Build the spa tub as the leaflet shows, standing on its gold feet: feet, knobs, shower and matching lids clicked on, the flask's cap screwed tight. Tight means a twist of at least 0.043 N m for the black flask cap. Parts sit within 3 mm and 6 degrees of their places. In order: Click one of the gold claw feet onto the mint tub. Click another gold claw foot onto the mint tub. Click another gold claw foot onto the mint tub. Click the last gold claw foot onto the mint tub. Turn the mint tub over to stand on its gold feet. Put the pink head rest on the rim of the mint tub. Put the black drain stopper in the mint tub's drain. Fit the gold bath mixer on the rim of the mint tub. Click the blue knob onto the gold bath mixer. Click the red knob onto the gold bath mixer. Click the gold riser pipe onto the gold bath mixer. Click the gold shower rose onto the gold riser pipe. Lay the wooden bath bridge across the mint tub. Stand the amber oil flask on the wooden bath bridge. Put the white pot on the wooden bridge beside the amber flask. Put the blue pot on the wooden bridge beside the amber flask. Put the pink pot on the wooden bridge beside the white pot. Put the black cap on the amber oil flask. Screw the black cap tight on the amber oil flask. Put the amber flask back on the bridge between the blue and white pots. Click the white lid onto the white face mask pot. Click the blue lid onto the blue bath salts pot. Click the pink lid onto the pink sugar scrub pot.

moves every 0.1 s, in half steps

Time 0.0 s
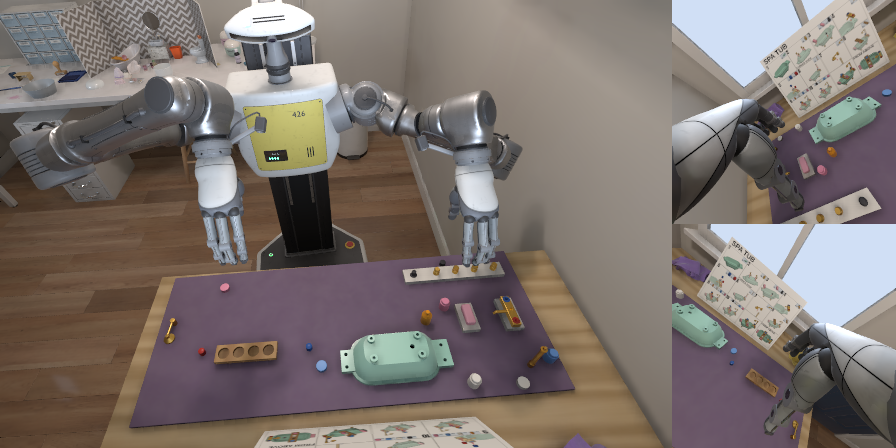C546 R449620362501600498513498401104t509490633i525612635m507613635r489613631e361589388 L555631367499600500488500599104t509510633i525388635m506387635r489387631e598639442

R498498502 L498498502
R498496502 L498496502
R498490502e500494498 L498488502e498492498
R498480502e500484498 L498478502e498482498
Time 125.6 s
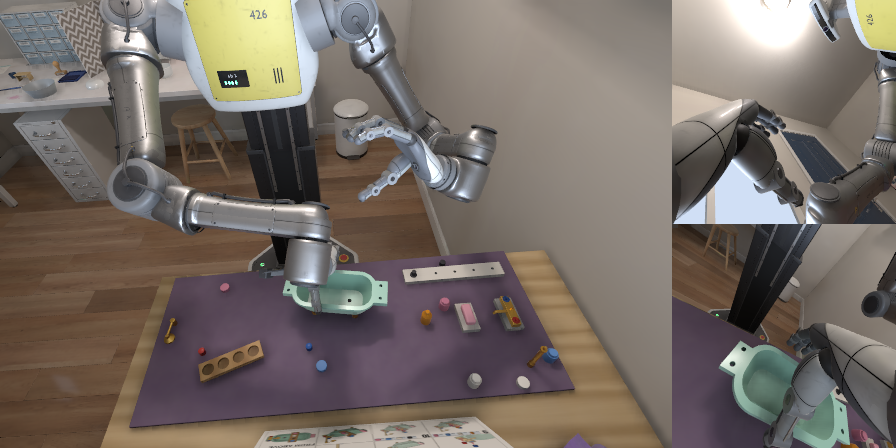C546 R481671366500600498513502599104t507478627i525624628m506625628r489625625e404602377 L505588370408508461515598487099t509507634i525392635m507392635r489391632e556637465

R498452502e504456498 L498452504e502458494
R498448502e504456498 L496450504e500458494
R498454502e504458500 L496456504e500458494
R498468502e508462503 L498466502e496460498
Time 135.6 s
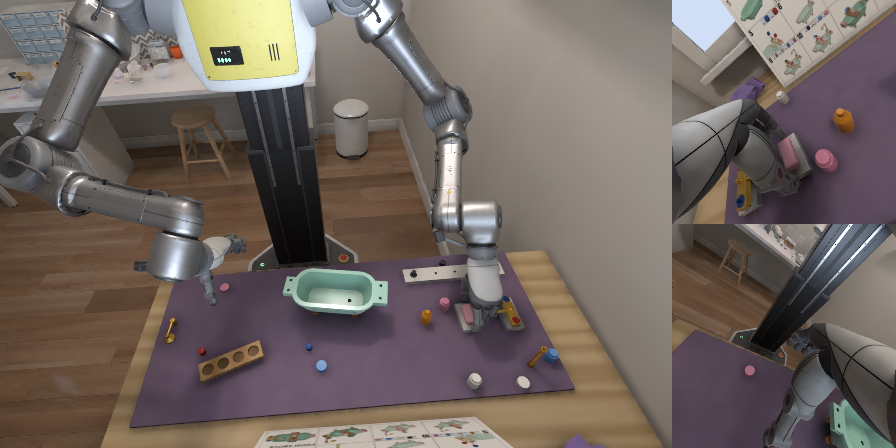C546 R423666370499600502513498599104t507478627i525624628m506625628r489625625e351593386 L569684354500600500494500600043t512490634i516410635m507453580r490456572e568616466

Li500505500
Lt500498500i500505500
Lt500498500i500505500
Lt500498500i500505500
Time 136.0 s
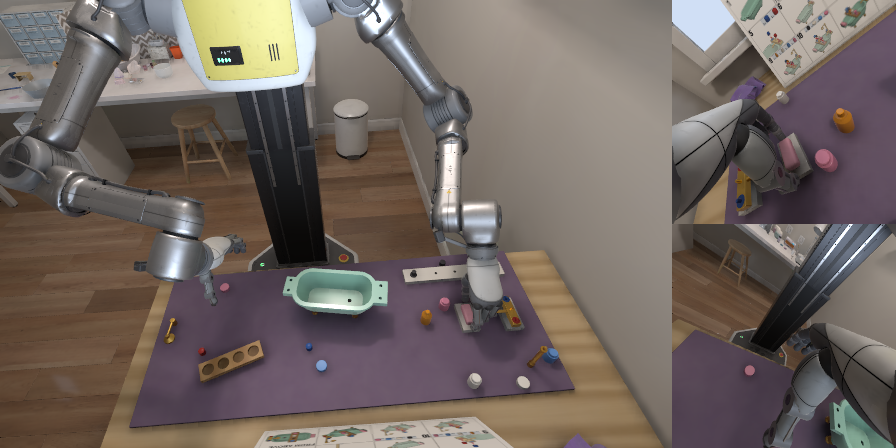C546 R423666370499600502513498599104t507478627i525624628m506625628r489625625e351593386 L569684354500600500494500600037t512487634i516416635m507453580r490456572e568616466

Lt500498500i500505500
Lt500498500i500502500
L498498502t500497500i500499500
Lt500497500i500499500
Lt501496500
Lt501496500
Lt501496500
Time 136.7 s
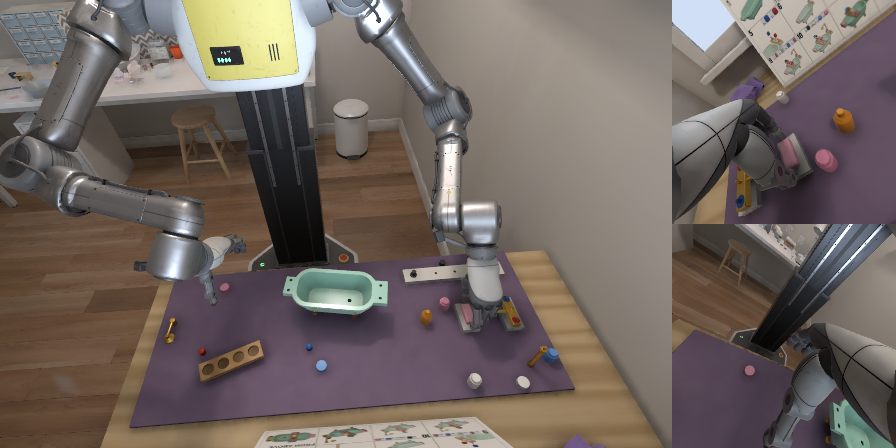C546 R423666370499600502513498599104t507478627i525624628m506625628r489625625e351593386 L569684354500600500494500600031t513482634i516417636m507453580r490456572e568616466

Lt500501500i500501500
Lt500497499i500506499m500500499r500500499
Lt500492499i501510499m500500497r500500497
Lt500488498i501512498m500500496
Lt500489498r500500497
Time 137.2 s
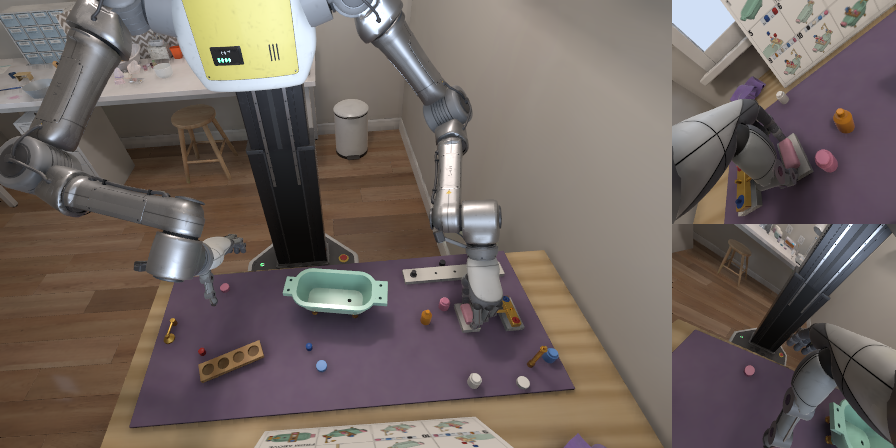C546 R423666370499600502513498599104t507478627i525624628m506625628r489625625e351593386 L569684354500600500494500600029t513481634i516419635m507453577r490456569e567616466

Lt500488498i501512498m500500497r500500497
Lt500488498m500500497r500500497
Lt500488498m500500497r500500497
Lt500488498m500500497r500500497
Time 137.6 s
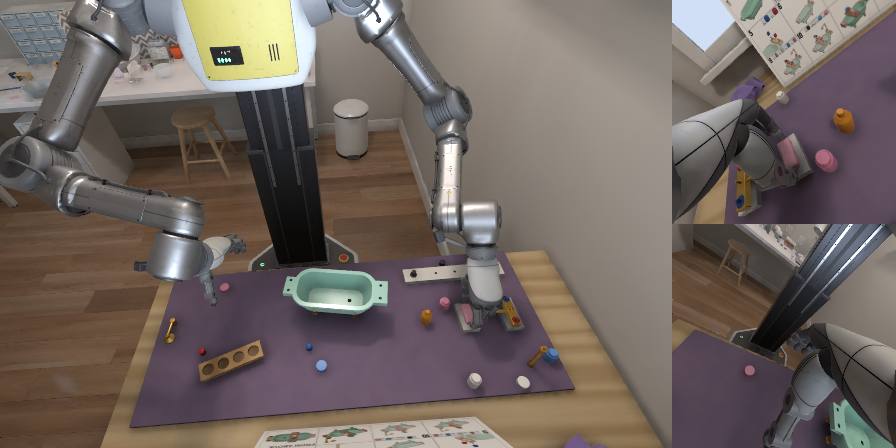C546 R423666370499600502513498599104t507478627i525624628m506625628r489625625e351593386 L569684354500600500494500600028t514480634i516419635m507453574r490456566e567616466

Lt500488498m500500497r500499497
Lt500488498m500500497r500499497
Lt500488498m500500497
Lt500489498m500499497r499499498
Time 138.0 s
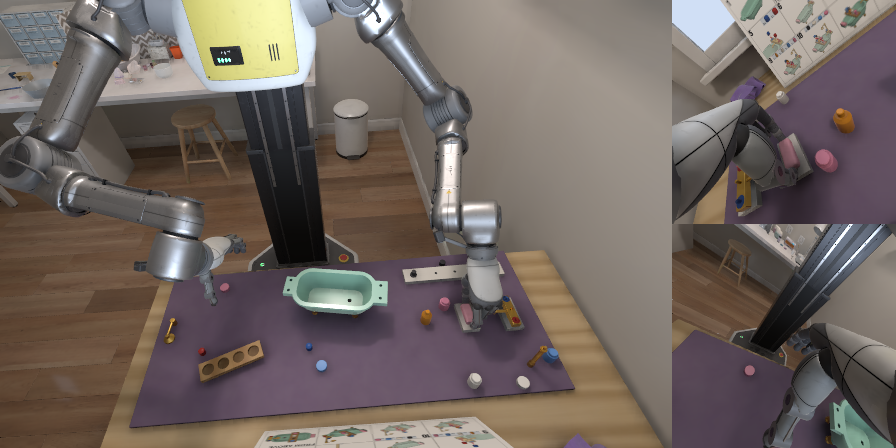C546 R423666370499600502513498599104t507478627i525624628m506625628r489625625e351593386 L569684354500600500494500600028t514480634i516419635m507452570r490455562e567616466

Lt500489498
L498494502t500489498r500499499
L498488502t500488499r500499499
L498480502t500488499
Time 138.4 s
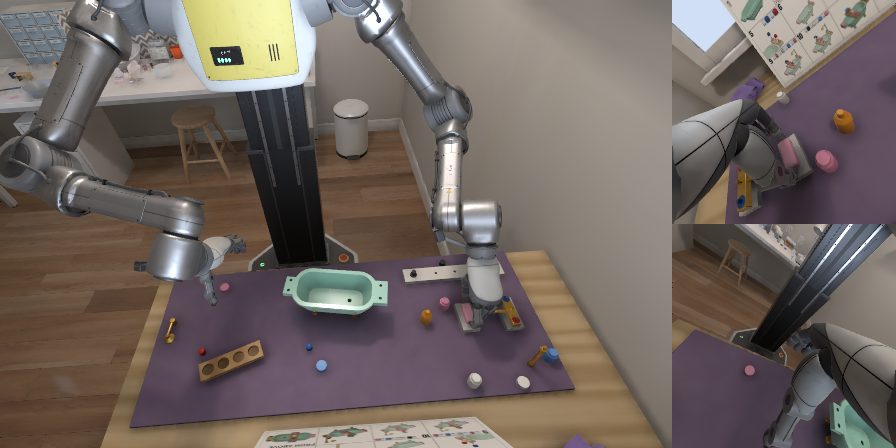C546 R423666370499600502513498599104t507478627i525624628m506625628r489625625e351593386 L568684354500600500494500600029t514480634i516419635m507451568r489454561e568616466

L498472502t500488498
L492462503t500488498
L478450504500502500500t500488498
L457444507500504500500t500488498
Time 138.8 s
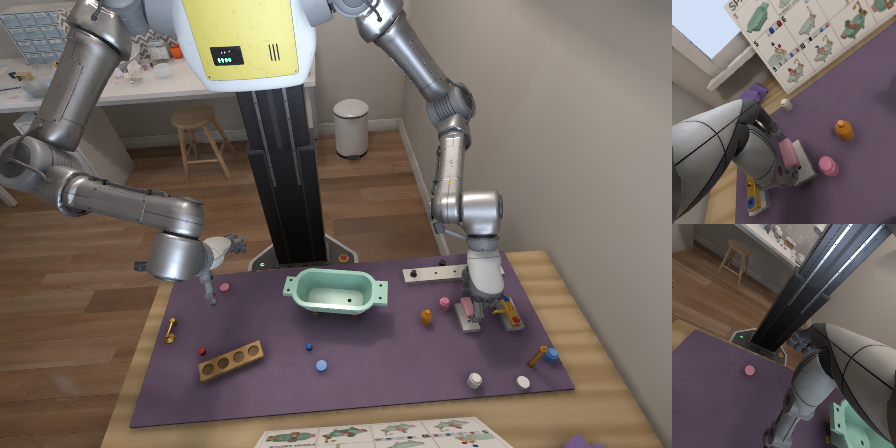C546 R423666370499600502513498599104t507478627i525624628m506625628r489625625e351593386 L567676354500600500494500600029t514480634i516419635m507451568r489453560e570614467

L435444509500506500500t500488498
L417446511t500488498
L405452512502504500500t500488498
L397460514502506500500t500488498
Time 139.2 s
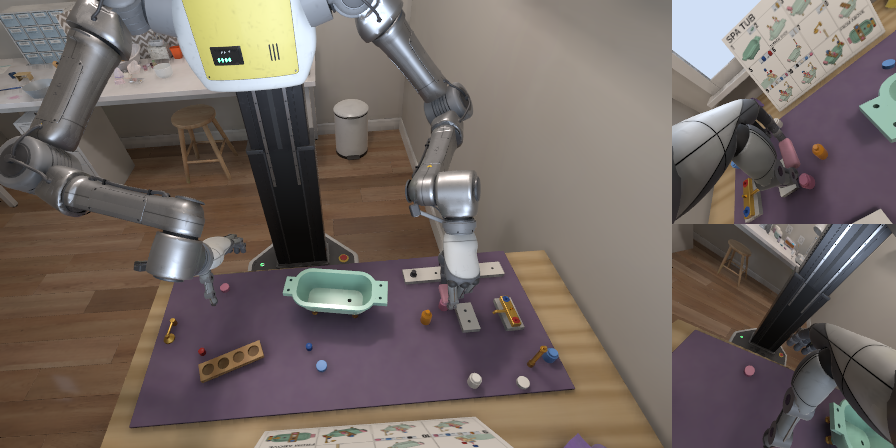C546 R423666370499600502513498599104t507478627i525624628m506625628r489625625e351594386 L550665356500600500497500600029t514480634i516419635m507451568r489453560e568616468

L396466516t500488498
L394470516500504502500t500488498
L393474514500506502500t500488498
L391478513t500488498
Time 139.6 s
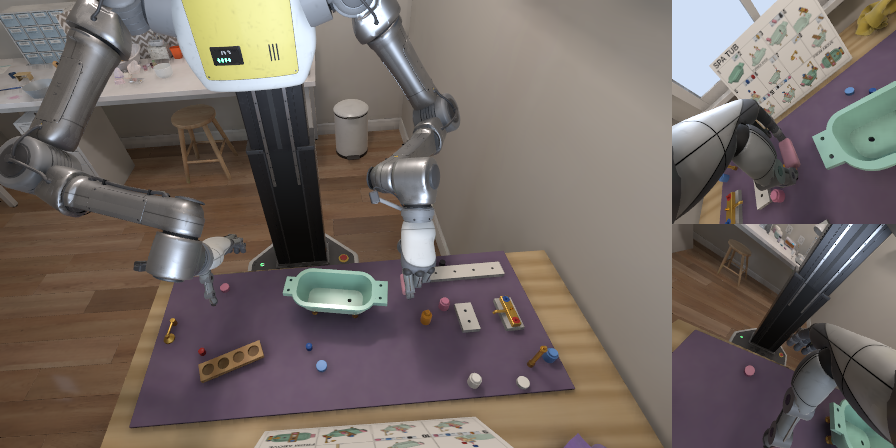C546 R423666370499600502513498599104t507478627i525624628m506625628r489625625e351593386 L528659359500600500501500600029t514480634i516419635m507451568r489453560e560622466

L390480515500504500500t500488498e454530470
L390484515500504500500t500488498e452528470
L392486515502506500500t500488498e444528469
L392488516502506500500t500488498e438526471
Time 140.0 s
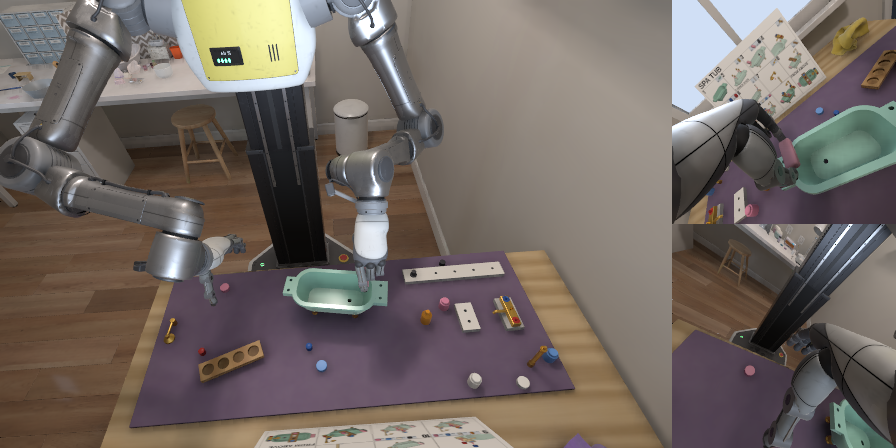C546 R423666370499600502513498599104t507478627i525624628m506625628r489625625e351594386 L507656362500600499503501600029t514480634i516419635m507451568r489453560e549629461

L393492514500504500500t500488498e436526471
L393496513500504500500t500488498
L392498515502506502500t500488498
L397504514502506502500t500488498
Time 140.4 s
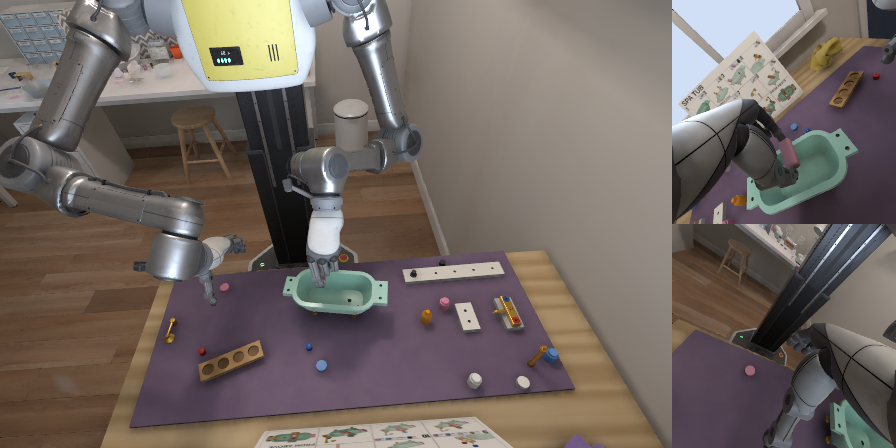C546 R423666370499600502513498599104t507478627i525624628m506625628r489625625e351594386 L481654365500600500507500600029t514480634i516419635m507451568r489453560e534634456

L407512513500506500500t500488498
L427518512t500488498
L451524510500504502500t500488498
L475526506t500488498
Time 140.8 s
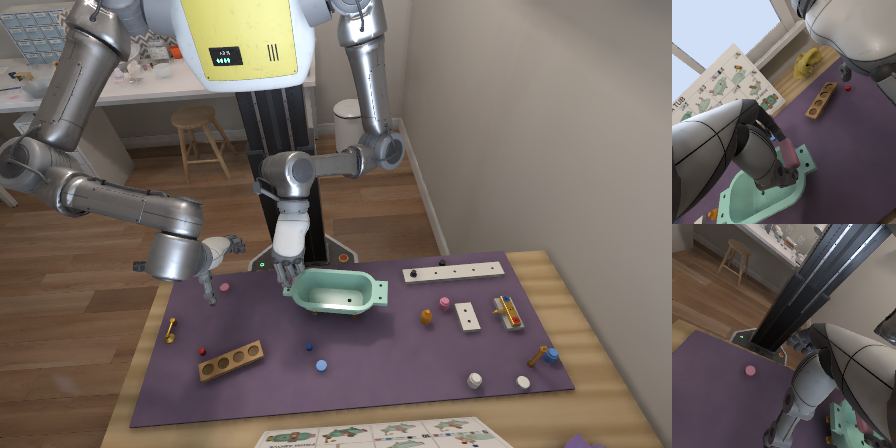C546 R423666370499600502513498599104t507478627i525624628m506625628r489625625e351594386 L465658367500600500511500599029t514480634i516419635m507451568r489453560e523637454

L492520503t500488498
L500514502t500488498
L502508502t500488498e506498496
Lt500488498
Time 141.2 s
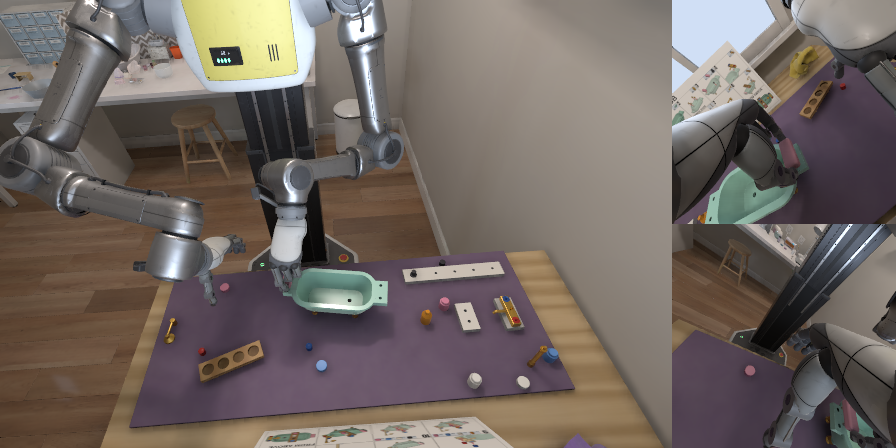C546 R423666370499600502513498599104t507478627i525624628m506625628r489625625e351594386 L464662367499600500511500599029t514480634i516419635m507451568r489453560e523637455

Lt500488498
L500498502t499488498
Lt499488498
Lt499488498
Lt499488498
Lt499488498
Lt499488498
Lt499488498
Lt499488498
Lt499488498
L504498502t499488498
Lt499488498
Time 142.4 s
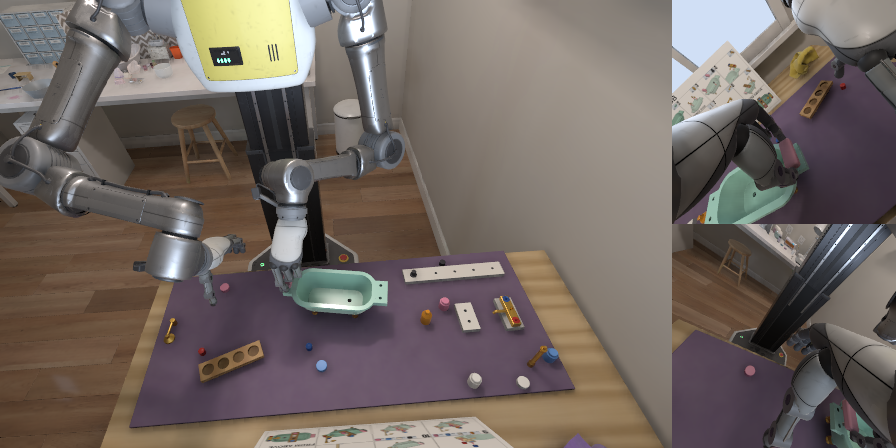C546 R423666370499600502513498599104t507478627i525624628m506625628r489625625e351594386 L464662367499600500511500599029t514480634i516419635m507451568r489453560e524637455

Lt499488498
Lt499488498
Lt499488498
L500500502t499488498
L498504500500500498500t499488498
L496508500t499488498
